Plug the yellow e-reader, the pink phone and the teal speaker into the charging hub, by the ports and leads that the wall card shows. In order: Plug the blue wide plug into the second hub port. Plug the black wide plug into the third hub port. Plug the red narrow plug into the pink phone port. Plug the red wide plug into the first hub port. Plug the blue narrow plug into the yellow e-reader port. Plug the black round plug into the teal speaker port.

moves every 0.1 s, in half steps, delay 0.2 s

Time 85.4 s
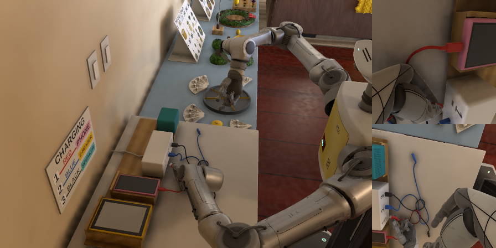C539 R535691521447529420531594513017t515527634i516574635m507547580r489543572e618664612 L495740484455504589506400508000t518450634i517430636m507452567r489454560e535687363

Lt501489496
Lt501489496
Lt501489496
Lt501489496
Lt501489496
L502498500501498506500t501489496
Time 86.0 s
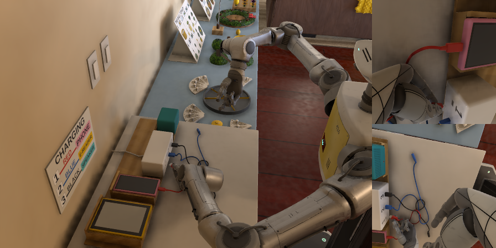C539 R535691521447529420531594513017t515527634i516574635m507547580r489543572e618664612 L495740484455504589506400508000t518451634i517430636m507452567r489454560e535687363

L500498498503496514500t501488496
L500498498504492520500t501487495i502516495e510540498
Re495492497 L498500498504490522500t501487495
L496498501503492518500t502484493i503519494
L494496501t502481492i504522493
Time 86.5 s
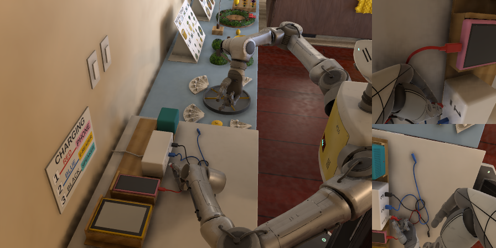C539 R535691521447529420531594513017t515527634i516574635m507547580r489543572e618664612 L494740484452500588513401507000t518451634i517430636m507452567r489454560e536691362

L494498499t502484493i503520493
L492498502t501489496i501515496
L492498502t501489496
L492498502t501489496
Lt501488495
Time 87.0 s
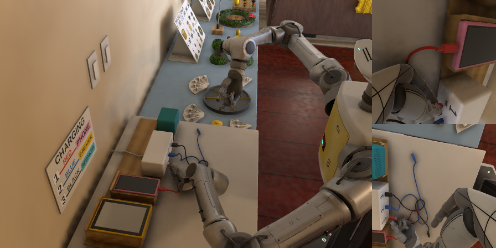C539 R535691521447529420531594513017t515527634i516574635m507547580r489543572e618663612 L492740484449495586521402506000t518450634i516430636m507452567r489454560e537696362

Lt501486495i503517495
L498498500t501484493i503519493
Lt502481492i504522492
Lt502478490i504525491
L496498501t504469483i507533485
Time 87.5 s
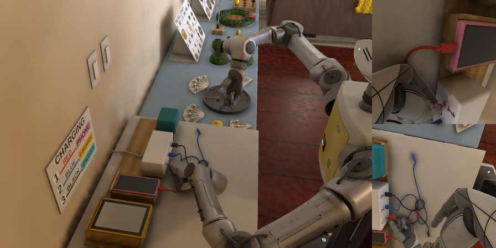C539 R535691521447529420531594513017t515527634i516574635m507547580r489543572e618663612 L491740484449495586520402506000t518451634i516431636m507452567r489454560e537696363

L492498502t504466481i507536483
L488496502t504466481
L487496505t504467482
L483498505500498502500t504467482
L481498506t504467482
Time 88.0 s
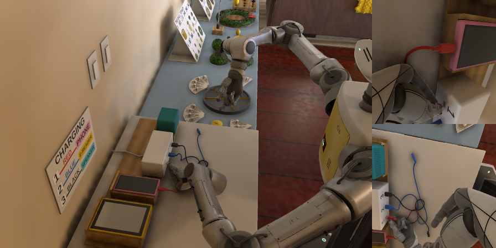C539 R536691521447529420531594514017t515527634i516574635m507547580r489543572e618663612 L491740484449495586520402506000t519450634i516431636m507452567r489454560e537695363

L479496506t504466482
Lt504466482
Lt504466481
Lt504469482
Lt504469482
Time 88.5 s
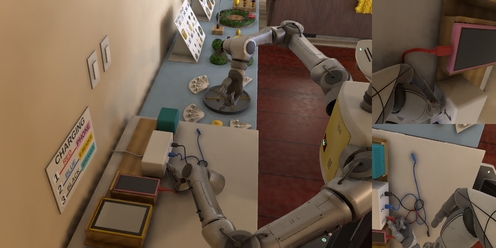C539 R536691521447529420531594514017t515527634i516574635m507547580r489543572e618663612 L489740484449495586520402507000t519447633i516432635m507452567r489454560e536695364

Lt504469482
Lt504469482
L496496509t504468482
L502496508t504468482
L505496507t504468482
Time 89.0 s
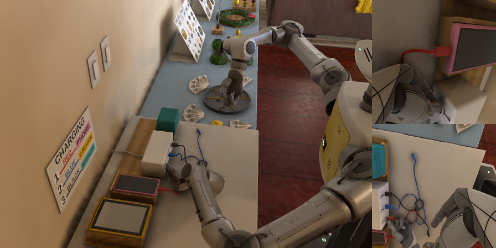C539 R536691521447529420531594514017t515527634i516574635m507547580r489543572e618663612 L489740484449495586520402507000t519448633i516431636m507452567r489454560e536695364

L507496507t504468482
Lt504468482
L505498505t504468482
Lt503475487i506531487
L504498497t502483492i504523492m500499499r500499499
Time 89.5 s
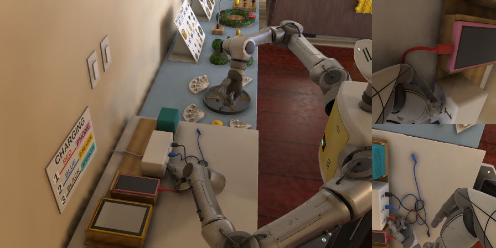C539 R535691521447529420531594513017t515527634i516574635m507547580r489543572e618663612 L490740485449495586521402506000t519448633i516430636m507452567r489454560e537696364

Lt501486494i503519494
Lt501486494
Lt501486494m500500501r500500501
Lt500494497i502514496m500500502r500502503
Lt498510500i501504498m500501506r500504507
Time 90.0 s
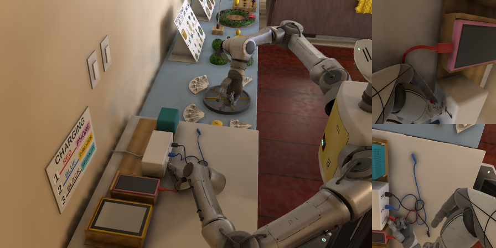C539 R535691521447529420531594513017t515527634i516574635m507547580r489543572e618663612 L490740485449495586521402506000t519450634i516430636m507451566r489453559e537696363

Lt497517500i500497499m500502507r500504508
Lt497521500i500495500m500501512r500502507
Lt497517500i499494501m500500511r500500506
Lt499508500m500499509
Lt500501500m500499505
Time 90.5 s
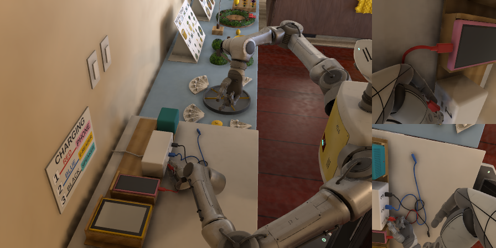C539 R535691521447529420531594513017t515527634i516574635m507547580r489543572e618663612 L490740485449495586521402506009t516465634i516428635m507453574r489457568e537696363

Li500501500
Li500502500
L503500495
L508500490m499500500
L515500481m499500499
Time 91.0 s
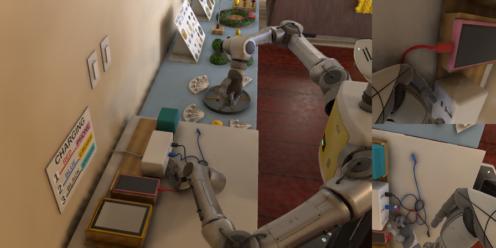C539 R535691521447529420531594513017t515527634i516574635m507547580r489543572e618663612 L490740485449495586521402506017t515472634i516426636m507453583r489457572e537696364

L521500471
L528498464m500500498
L534492457
L541488451m500500498e523486453
L548480446
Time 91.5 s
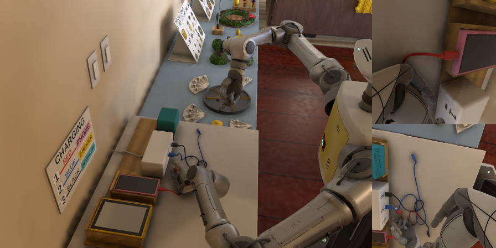C539 R535691521447529420531594513017t515527634i516574635m507547580r489543572e618663612 L493740480449495586521402507016t515472634i516427636m506453582r489457572e539696359

L550472445m500500499
L550466452
L546462463
L537458472
L528462478
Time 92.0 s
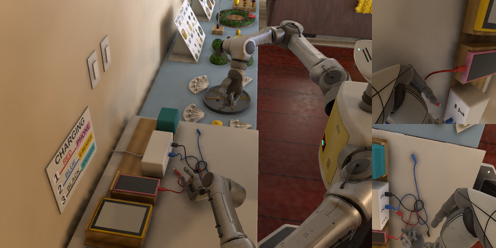C539 R535691521447529420531594513017t515527634i516574635m507547580r489543572e618663612 L505735467449495586521402507016t515472634i516427636m506453580r489457572e547692345

L516474487e505474485
hold
hold
hold
L502498500
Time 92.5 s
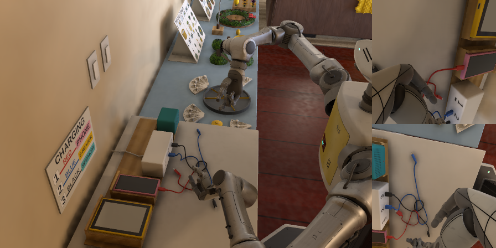C539 R535691521447529420531594514017t515527634i516574635m507547580r489543572e618663612 L511728462449495586521402506016t515472634i516427636m506453580r489457572e549686340

Li500503500
L502492500494504501500i500502499
L502486500487506505500t500493499i501509498m500500499r500500499
L500482500481508506500t500500501i500501500m500500501r500500499
L498480502477508509500t500498501r500499500
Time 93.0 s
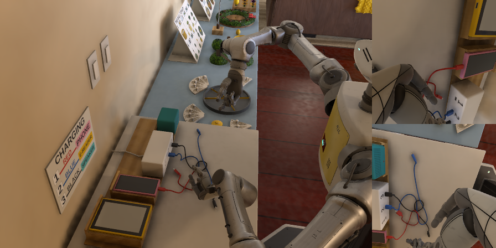C539 R535691521447529420531594514017t515527634i516574635m507547580r489543572e618663612 L510727462450496587522403508015t515472634i517430635m506453580r489457572e549685340

L497480505471510510500t500493499i500506499m500500499r500500499
L498484509467512510500t500499500i499499500m500500499r500500501
L496486511465514511500m500501500
L494490513465514511500m500500501r500500501e469454541
L494494513465514511500
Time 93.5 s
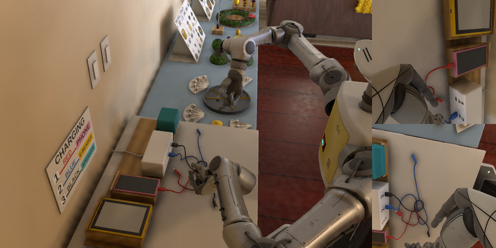C539 R535691521447529420531594514017t515527634i516574635m507547580r489543572e618663612 L510724464458514590531409528007t516467634i517434635m507453579r489457571e544675345

L493496516464514513500i500499500
L493500518464514513500i500499500
L493504518463512511500
L494506520465512511500
L492508520465512511500
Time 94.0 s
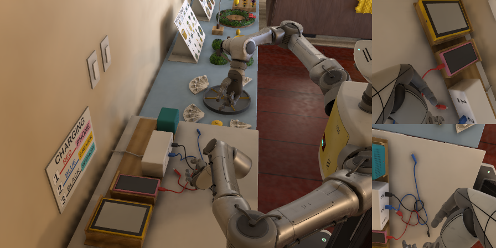C539 R535691521447529420531594514017t515527634i516574635m507547580r489543572e618663612 L508725467466537586545426550012t515469634i516430635m507453580r489456572e537665355

L492510522465514511500e473476562
L492512522464514513500
L494514522464512513500
L494516522464512513500
L494516520465512511500
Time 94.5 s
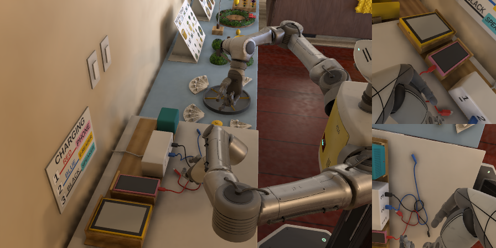C539 R535691521447529420531594514017t515527634i516574635m507547580r489543572e618663612 L506729472471559575559449563012t515469634i516430635m507453580r489456572e531659370

L493516518465514511500
L495518515465512511500
L495518515468512512500
L498520513470512512500
L498518511471510510500
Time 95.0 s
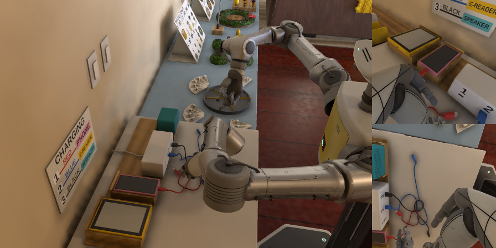C539 R535691521447529420531594514017t515527634i516574635m507547580r489543572e618663612 L504734476472577557570476567012t515469634i516430635m507453580r489456572e526656387

L500514508475508509500
L499514506479508508500
L501516504485506505500
L502518500489504504500
L502510500
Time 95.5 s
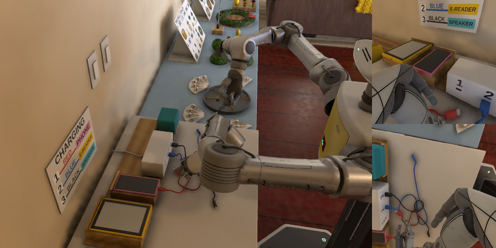C539 R535691521447529420531594513017t515527634i516574635m507547580r489543572e618663612 L503739478469586542577497563012t515469634i516430635m507453580r489456572e525655400

hold
L502498498500500500500
hold
L500500500
L493504507
L487508517
L481512520500502500500
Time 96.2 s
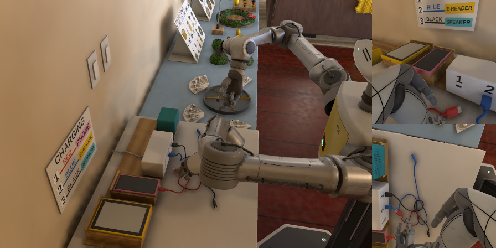C539 R535691521447529420531594513017t515527634i516574635m507547580r489543572e618663612 L503741478469587539578500563012t515469634i516430635m507453580r489456572e525656403

L483518520
L486520513
L491520508
L496518503
L502514500
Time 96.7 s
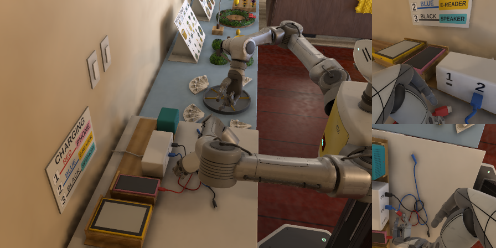C539 R535691521447529420531594513017t515527634i516574635m507547580r489543572e618663612 L499745483469587539579500562012t515469634i516430635m507453580r489456572e524660407

L506510501
L509506502
L509506502
L507504503
hold
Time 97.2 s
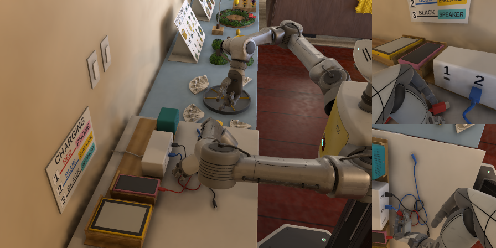C539 R535691521447529420531594513017t515527634i516574635m507547580r489543572e618663612 L499749484469587539579500562012t515469634i516430635m507453580r489456572e524662409

L502502500
hold
hold
Lt503484498
Lt503482497
hold
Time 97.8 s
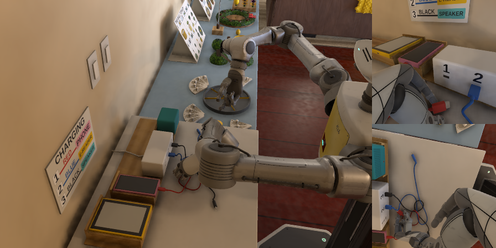C539 R535691521447529420531594513017t515527634i516574635m507547580r489543572e618663612 L500750485469587539579500562010t516468634i516430635m507453580r489456572e524663409

Lt502492498
Lt501493499
Lt502492498
Lt502491498
Lt502491498
